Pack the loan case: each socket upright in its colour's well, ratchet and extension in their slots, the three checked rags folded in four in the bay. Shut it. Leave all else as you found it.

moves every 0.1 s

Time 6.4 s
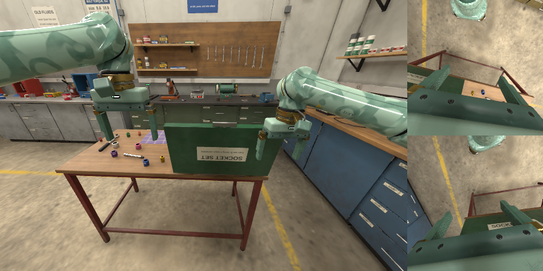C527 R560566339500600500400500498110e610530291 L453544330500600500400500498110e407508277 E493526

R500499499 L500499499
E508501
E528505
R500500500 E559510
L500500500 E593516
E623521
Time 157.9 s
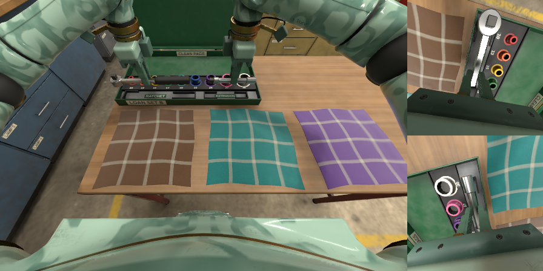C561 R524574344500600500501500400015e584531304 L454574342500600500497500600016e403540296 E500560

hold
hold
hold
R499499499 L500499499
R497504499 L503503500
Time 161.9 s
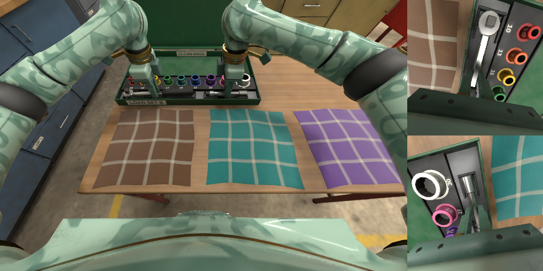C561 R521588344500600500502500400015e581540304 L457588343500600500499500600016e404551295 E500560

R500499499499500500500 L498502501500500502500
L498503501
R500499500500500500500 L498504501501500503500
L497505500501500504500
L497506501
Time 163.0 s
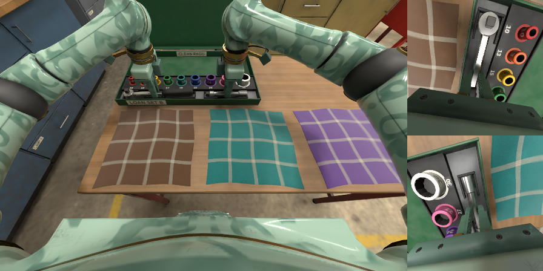C561 R521589344500600499502499400015e581541304 L456588343496600500499500600016e405550296 E500560

L499501499
L499497498
L500495498500500502500
L501493498500500503500
L501492499501500504500
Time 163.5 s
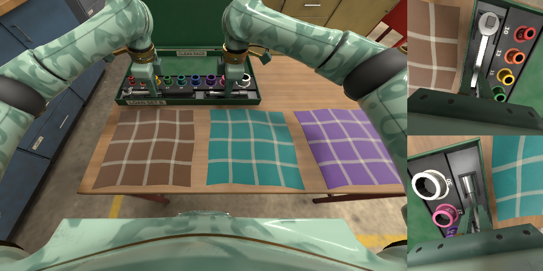C561 R521589344500600499502499400015e581540304 L456587342493600500499500600016e406548296 E500560

L501494499501500503500
hold
L501498499
L501498499500500500500
hold
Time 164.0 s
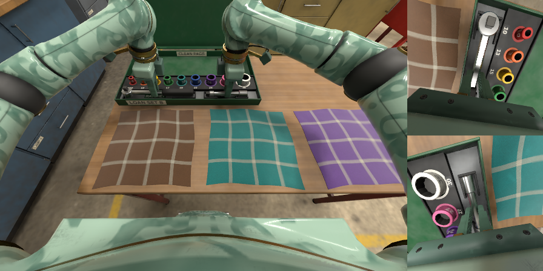C561 R521589344500600499502499400015e581540304 L457587342490600500499500600016e407546297 E500560

hold
L500498500
hold
L501498500
L501498500e503504501
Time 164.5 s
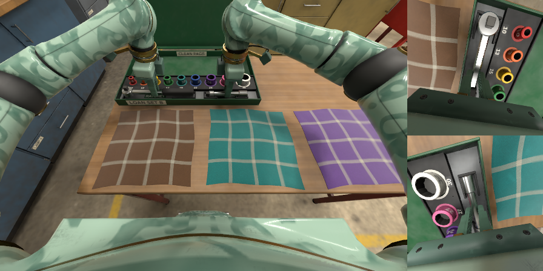C561 R521589344500600499502499400015e581540304 L457587343490600500499500600016e407546297 E500560

L501499500e503504501
L500499500
L500498500500499500500
hold
L501498499500500500500
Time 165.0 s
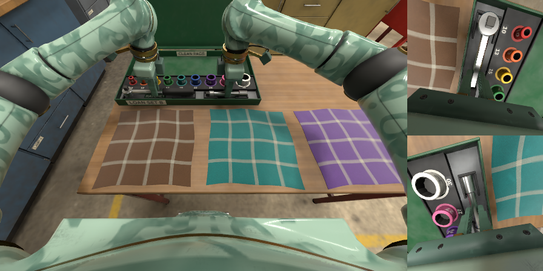C561 R521588344500600499502499400015e581540304 L457587343490600500498500600016e408547298 E500560

hold
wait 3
L500498498
L500499498
L500500499
L500501500
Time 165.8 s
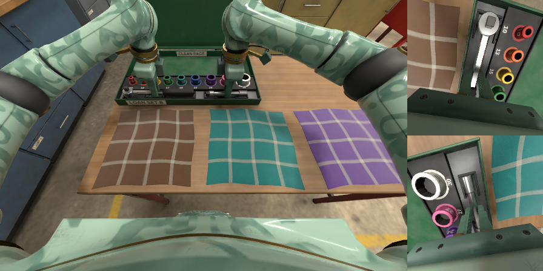C561 R521589344500600499502499400015e581540304 L457587343490600500499500600016e408548298 E500560

L500501499
L500501499
L500501499
L500500499
L500499499
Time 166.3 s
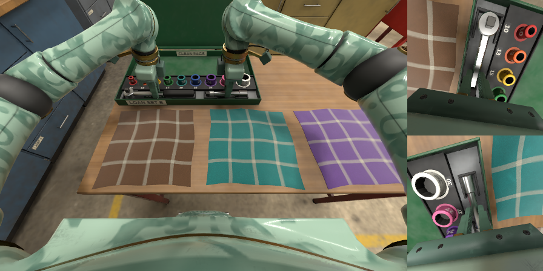C561 R521589344500600499502499400015e581540304 L457589343490600500499500600016e408549297 E500560

hold
hold
hold
R500499499500500500514 L500499499500500500515
R500499499500500500509 L500499499500500500508
hold
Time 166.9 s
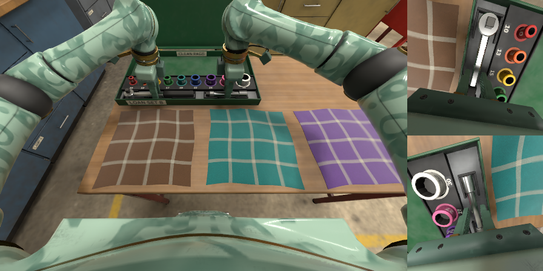C561 R521588344500600499502499400024e581540304 L457589343490600500499500600024e408549297 E500560

hold
L500500499
hold
R500497499 L500497499
R501494499 L501494500
R501488499 L501487500
R500480499 L500480499
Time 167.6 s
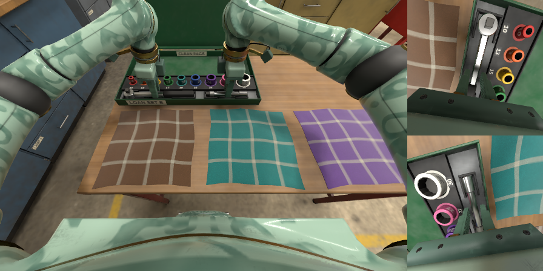C561 R521586344500600499502499400024e582539304 L457587343490600500499500600024e408547298 E500560

R499473497 L499474496
R499470493 L500471492500500498500
R500472482 L502473482500500496504
R502478466500501500500 L504479466500500493500
R503486456500501500504 L506487455500500493500e476497487
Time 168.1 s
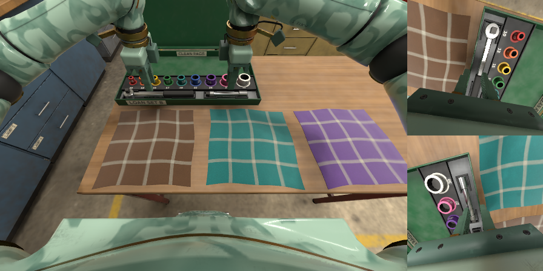C561 R521573336500600500502500400024e585529303 L458574335496600501499499600028e402538296 E500560

R504495452 L508495451
R505502452500500500504 L511502451499500498504
R507505450e517500492 L513505451
R507504449499500500503 L514506449499500500504
R507503450 L514505449
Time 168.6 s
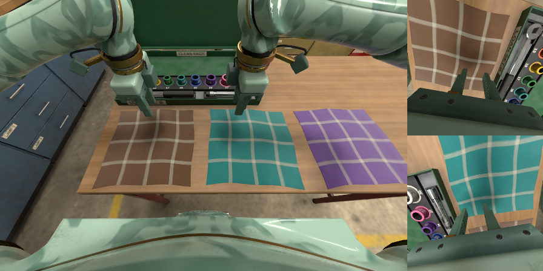C561 R524573312500600501501501400035e595526299 L463575311500600501499499600036e395536292 E500560

R507503450499500500504 L514504450499500500503e504498503
R506504450 L514503452
R505504457 L512503460
R504503470 L509502472
R503503483 L506502484
